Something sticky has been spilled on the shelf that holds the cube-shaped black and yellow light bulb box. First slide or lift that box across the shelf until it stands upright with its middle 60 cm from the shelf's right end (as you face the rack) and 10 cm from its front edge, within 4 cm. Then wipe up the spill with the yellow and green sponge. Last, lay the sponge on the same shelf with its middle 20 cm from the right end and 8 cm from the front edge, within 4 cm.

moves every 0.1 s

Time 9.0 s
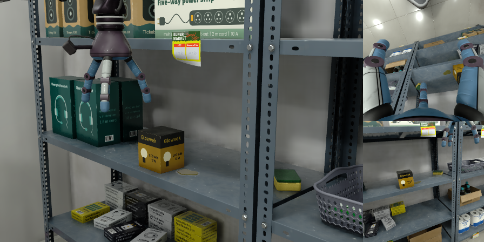C511 R462534481500600500503500600142t500418647i571541647m429541647e443473466

hold
R500501500
R500505500e500505500
R500511500e500511500
R500517500e500517500
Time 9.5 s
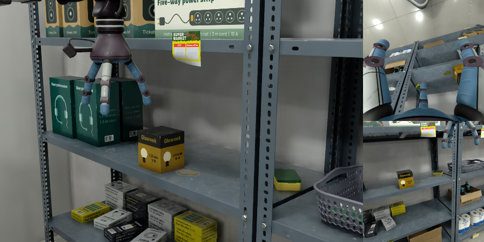C511 R462537481500600500503500600142t500418647i571541647m429541647e443474466

R500523500e500522500
R500528500e500525500
R500533500e500527500
R500534500e500527500
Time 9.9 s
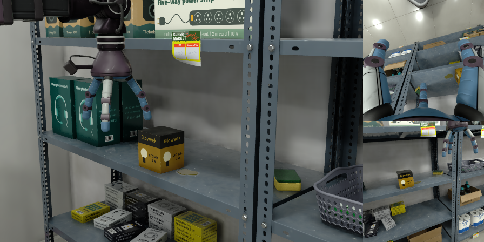C511 R462546481500600500503500600142t500418647i571541647m429541647e443483466

R500534500e500527500
R500534500e500527500
R500533500e500527500
R500534500e500527500
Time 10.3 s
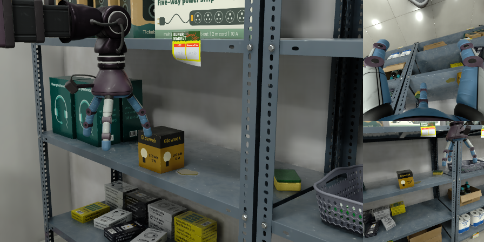C511 R462556481500600500503500600142t500418647i571541647m429541647e443493466

R500534500e500527500
R500534500e500527500
R500534500e500527500
R500533500e500527500
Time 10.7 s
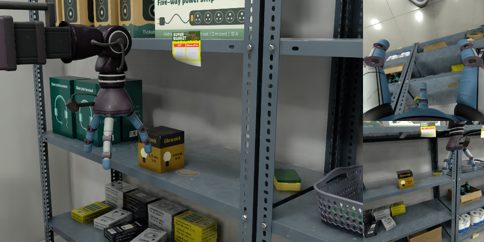C511 R462566481500600500503500600142t500418647i571541647m429541647e442503466

R500534499e500527500
R500534499e500527500
R500533500e500527500
R500534500e500527500
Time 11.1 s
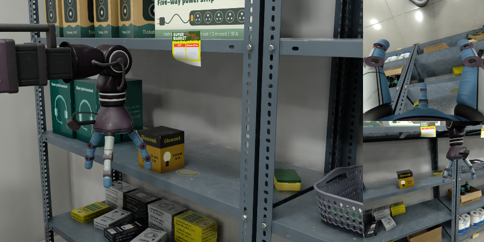C511 R462576481500600500503500600142t500418647i571541647m429541647e442513466

R500534500e500527500
R501534500e500527500
R501533500e500527500
R500530500e500527500
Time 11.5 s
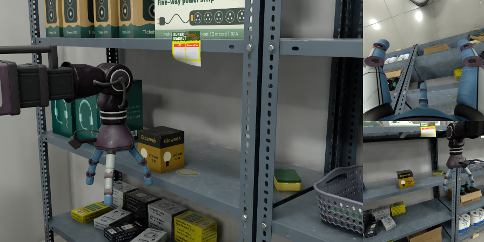C511 R462586481500600500503500600142t500418647i571541647m429541647e443523466

R500525500e500526500
R500518500e500519500
R500510500e500510500
hold
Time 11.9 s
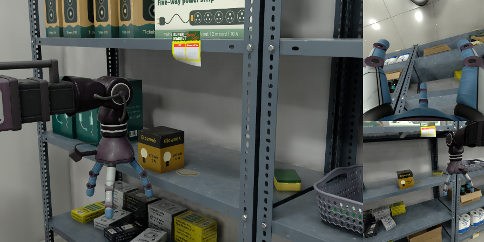C511 R462592481500600500503500600142t500418647i571541647m429541647e443530466

hold
hold
Rt500502501i499500500m501500500
Rt500524508i489495505m510494505
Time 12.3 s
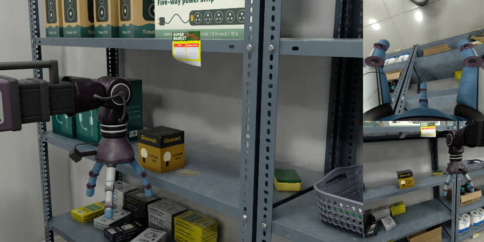C511 R462592481500600500503500600142t500420647i570541647m430541647e443530466

Rt500557510i469485510m529483510
Rt500584498i457479510m541476510
Rt500589477i458479505m541475505
Rt500559476i466483500m533480500
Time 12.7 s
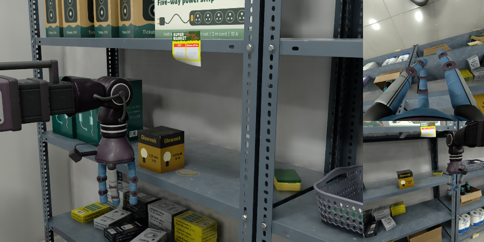C511 R462592481500600500503500600039t500514644i528520657m470517657e443530466

Rt500528484
Ri490495498m509495499
Rt500506495i495497499m504498499
hold
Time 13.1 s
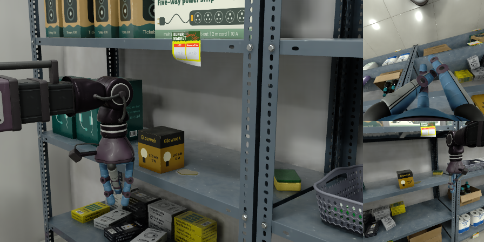C511 R462592481500600500503500600029t500532632i513513656m484508656e443530466

R501500503500499500500
R502500507501497500500
R504500513502494501500
R505500518503492501500
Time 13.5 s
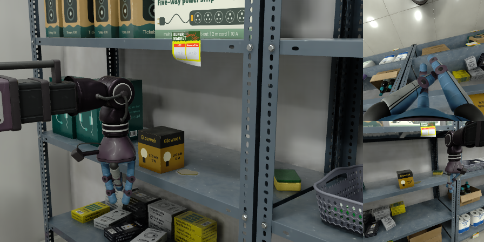C511 R463592484500600502499498600029t500534630i512512656m485508655e443530467

R507499524503490501500
R508499530504487502500
R508499536505485502500
R509500540506483502500
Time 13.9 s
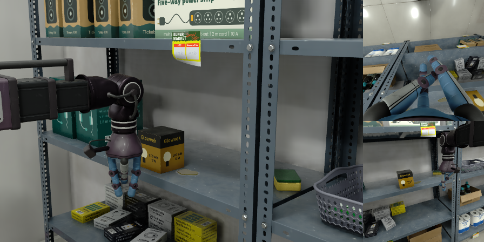C511 R466592495497600506483493598029t500534630i512512656m485508655e448530474

R510499542506482502500
R510499538506483502500
R507499526504489502500
hold
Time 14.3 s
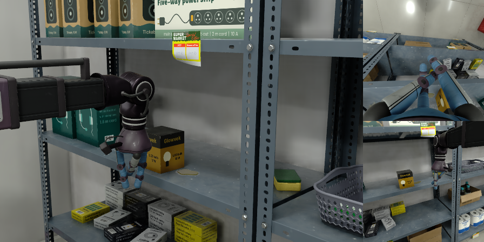C511 R469591507493599511466487593029t500534630i512512656m485508655e454530484

hold
hold
hold
hold
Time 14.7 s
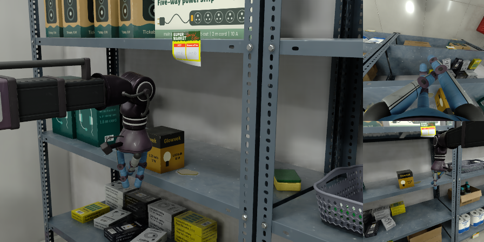C511 R469591508493599512466487593029t500534630i512512656m485508655e454530484

Rt500492507i505503501m495503501
Rt500464522i522511502m479512502
Rt500432526i543521498m460524498
Rt500409513i551525491m454527492
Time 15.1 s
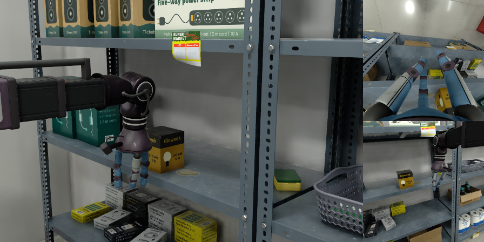C511 R469591507493599512466487593056t500486655i539525657m459523657e454530484

Rt500419496i539519489m462523489
Rt500450490i523512491
Rt500477492
Rm496502498
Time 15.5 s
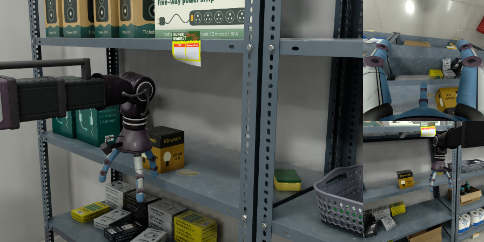C511 R469591507493599512466487593142t500420647i570541647m430541647e454530484

Ri502501499
R500502500
R500506500e499506500
R500509500e499509500
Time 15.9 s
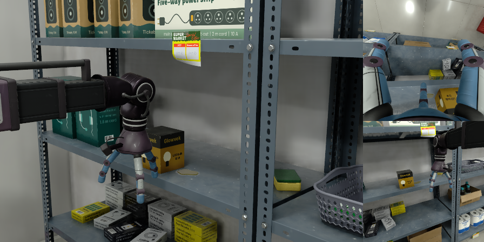C511 R469592507493599512466487593142t500418646i571541647m429541647e454531484

R500508500e499508500
hold
hold
hold
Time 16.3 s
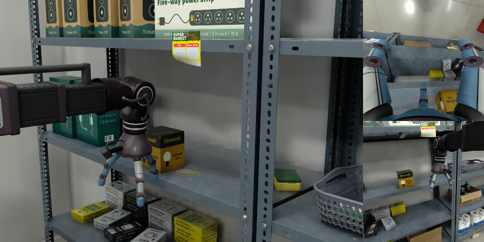C511 R469594508493599512466487593142t500418646i571541646m429541647e454533484

Rt500503500i498499500m501499500
R501500501500499500500t500508500i494496500m506497500
R502500504501498500500t500513500i490494500m510494500
R503500506501497500500t500511500i490494500m510495500
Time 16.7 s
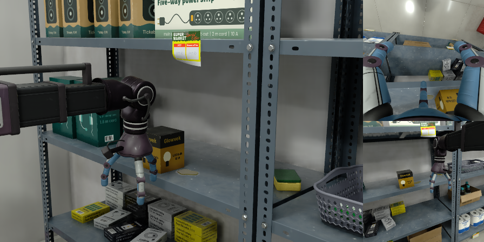C511 R469594508493599512464486592128t500429647i563536647m437536647e455533484

R503500509501496500500t500508500i490494500m509495500
R504499511501495500500t500505500i490494500m509495500
R505499513502495501500t500504500i490494500m509494500
R506499514502494501500t500505500i490494500m509495500
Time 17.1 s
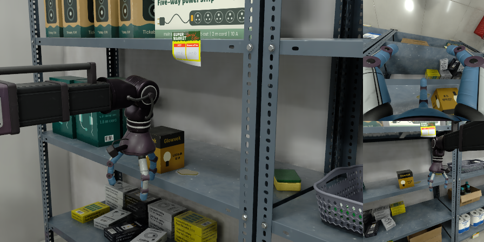C511 R470594512492599513459485590105t500436647i551529647m448530647e457533487

R506500515503493501500t500506500i490494500m509495500
R506500516503493501500t500508500i490494500m510495500
R507499517503493501500t500509500i490494500m510494500
R507499518503492501500t500509500i496498500m510494500
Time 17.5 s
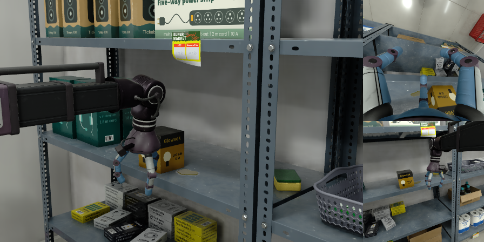C511 R473593518489598515452481586082t500446647i539523647m459524647e460533491

R507498519503492501500t500508500i496498500m504497500
R507499520503492501500t500508500i497498500m504498500
R508499519502492500500i499500500m501499500
R507499518502492500500t500507499i489494498m512493497
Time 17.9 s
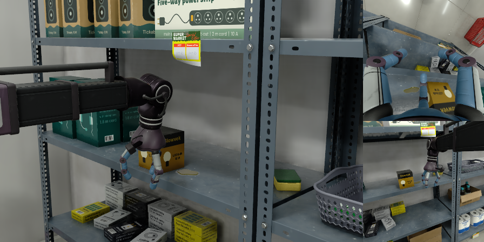C511 R475593525487598517443478580070t500455647i537521647m464521647e465533497

R506499517502493501500t500502500i499499500m501499500
R506498516503493501500t500504499i496497499m504498499
R506499514502494501500t500502501i504502501m495503501
R505499512502495500500t500502500m497502500
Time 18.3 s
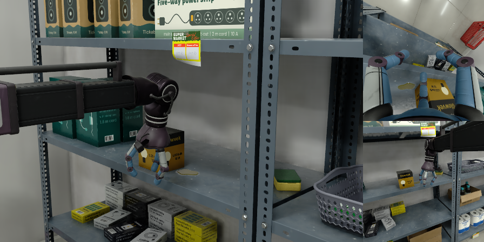C511 R477593531484597519437476574063t500459647i534519646m467519646e468533502

R504499510501496500500
R503499508502496500500i501501500
R502499505
R501499503501498501500
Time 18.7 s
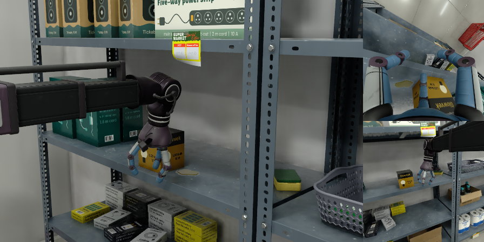C511 R478593533483597520434474571066t500459646i535521647m465521646e470533504

R501499502
hold
hold
hold
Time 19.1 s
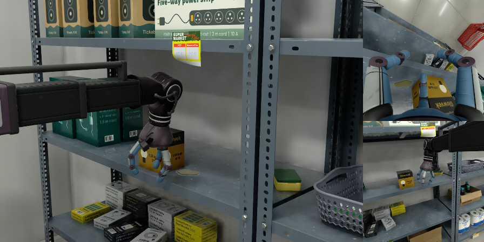C511 R478592534482596520434474570066t500459646i535521647m465521646e471533505

R500500499
R500504500e499503500
R500508500e499508500
R500511500e499511500
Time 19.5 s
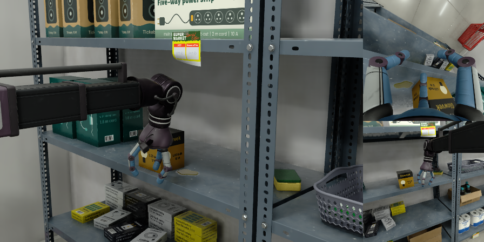C511 R478594534483596520434474570066t500459646i535521647m465521646e471534505

R500508500e499508500
hold
hold
hold
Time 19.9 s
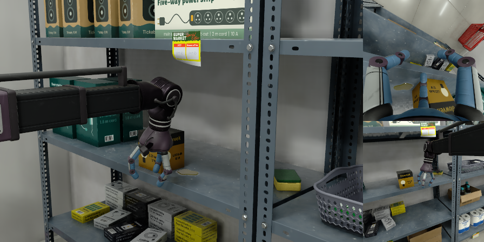C511 R478596534483596520434474570066t500459646i535521647m465521646e471536505

R501500501
R503500502
R505500505
R508500508
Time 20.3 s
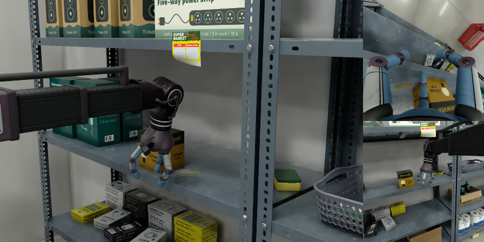C511 R480596535483596520434474570066t500459646i535521647m465521646e472536505

R510499511501500501500
R512499513
R514499515502500502500
R516499518
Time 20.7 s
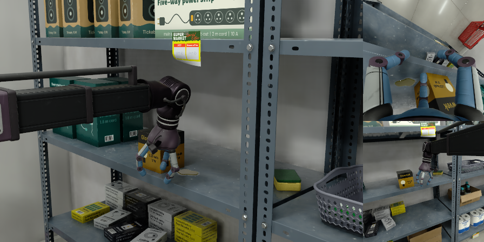C511 R484595540481596521434472570066t500459646i535521647m465521646e476536509

R518498520502500502500
R518498521502500502500
R518498521
R518498522502500501500
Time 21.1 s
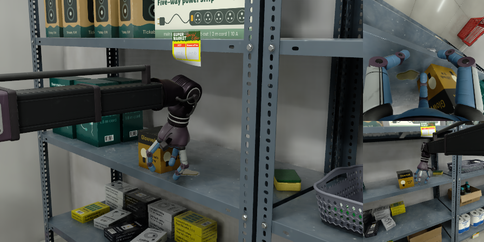C511 R490595547479595523435469569066t500459646i535521647m465521646e484536515

R518498521502501502500
R517498520502501502500
R515498517502500502500
R513499516502500501500
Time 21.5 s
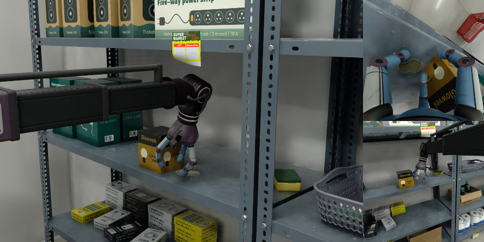C511 R496594554477594525436466569066t500459646i535521647m465521646e491536521

R512499514
R510499511501500501500
R507499508
R505499504
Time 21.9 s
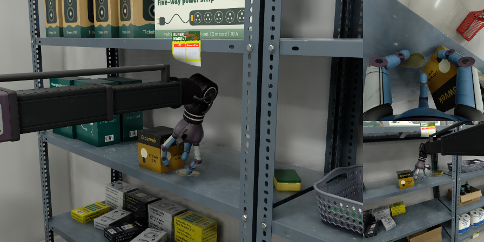C511 R499594558476593526436464568066t500459646i535521647m465521646e495536525

hold
hold
hold
R500499501
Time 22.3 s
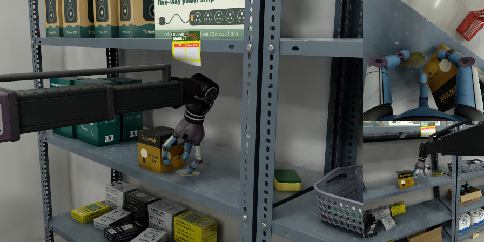C511 R500594558476593526436464568066t500459646i535521647m465521646e496536525

R499499502
R498500504
R497500505
R496500506
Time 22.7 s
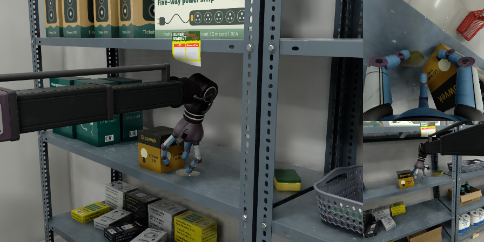C511 R499594560476593526436464568066t500459646i535521647m465521646e496536526

R495500506
R494499507
R494499509
R493500511
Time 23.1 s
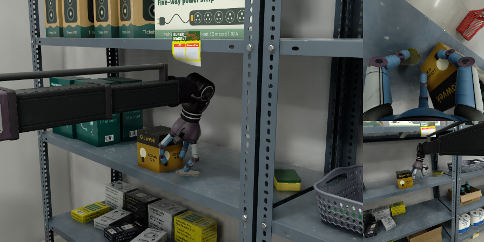C511 R497594562476593526436464568066t500459646i535520647m465521646e494536529

R492500512
R491500512
R491500512
R491500512
